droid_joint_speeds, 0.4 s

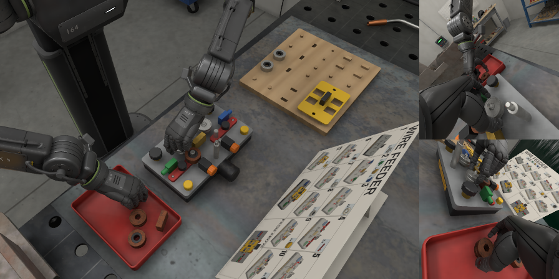R joints 99 59 -122 108 75 -29 18, 517 -216 28, 0 0 -100, 78 63 0, 29, tips 13 11 104, 12 68 105, 5 37 62, -9 34 55, -18 33 50. L joints 92 20 -104 84 115 -45 -37, 513 -52 76, 0 0 -100, -1 100 0, 30, tips 13 -10 104, 13 -68 105, 5 -37 61, -8 -34 52, -18 -33 48. Torso joints 708. Base. Camera 905 -339 778, -41 40 -82, 70 71 0

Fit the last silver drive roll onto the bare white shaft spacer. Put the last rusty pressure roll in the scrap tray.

[0.24, 0.06, 0.13, 0.10, 0.32, -0.28, -0.17, 0.64, 0.000, 0.000, 0.000, 0.000, 0.000, 0.000, 0.000, 0.000, 0.000, 0.000, 0.000, 0.000, 0.000, 0.000, 0.000, 0.18, 0.30, -0.02, 0.32, -0.04, 0.00, 0.22, 0.62, 0.000, 0.000, 0.000, 0.001, -0.003, 0.000, 0.000, 0.000, 0.000, 0.000, 0.000, 0.005, 0.000, 0.001, 0.003, 0.000, 0.000, 0.000, 0.000]
